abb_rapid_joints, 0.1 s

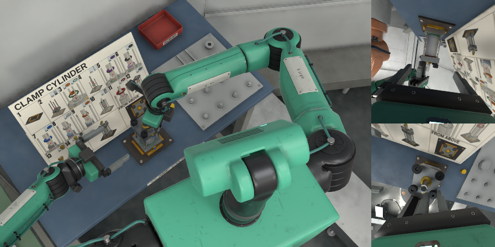R joints 70 23 -87 112 -109 92 49, 460 -15 148, 0 0 -100, 63 -78 0, 20. L joints 44 64 -84 114 -5 21 55, 463 134 138, 26 -94 -21, 96 26 0, 110. Torso joints 763. Base. Camera -90 230 1436, 36 -22 -91, -46 -89 4
T_ROB_R: MoveAbsJ [70.4,22.6,-87.4,111.7,-109.0,91.8,49.4], vmax, fine, tool0;
T_ROB_R: g_MoveTo 20.0;
T_ROB_L: MoveAbsJ [43.8,63.8,-83.9,113.9,-5.2,20.9,54.8], vmax, fine, tool0;
T_ROB_L: g_MoveTo 109.8;
Set_torso [762.9];
Set_base [0.0,0.0,0.0];

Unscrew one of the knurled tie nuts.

T_ROB_R: MoveAbsJ [71.1,22.5,-88.1,111.5,-108.4,91.3,42.1], vmax, fine, tool0;
T_ROB_R: g_MoveTo 14.0;
Set_base [0.0,0.2,0.0];
